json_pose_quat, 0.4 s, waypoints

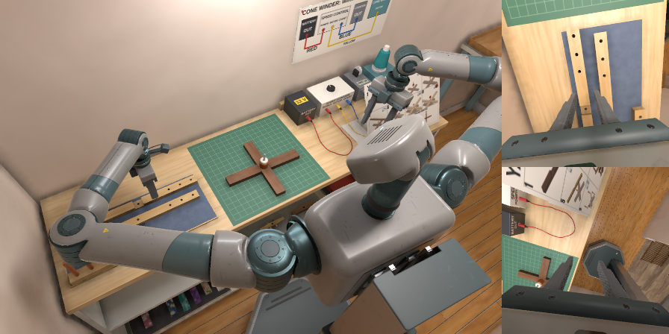R 407 -350 249, -3 14 -99, -97 -25 0, 60. L 587 424 75, -1 -1 -100, -100 -9 1, 43. Base. Camera -155 410 1101, 54 -27 -80, -42 -90 3
{"right": {"position": [0.407, -0.350, 0.249], "rotation": [0.045, -0.790, 0.609, 0.055], "gripper": 0.060}, "left": {"position": [0.587, 0.424, 0.075], "rotation": [0.004, 0.737, -0.676, 0.000], "gripper": 0.043}, "base": [0.000, 0.000, 0.000]}

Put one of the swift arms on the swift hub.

{"left": {"position": [0.591, 0.455, 0.046], "rotation": [0.000, 0.737, -0.676, -0.001]}}
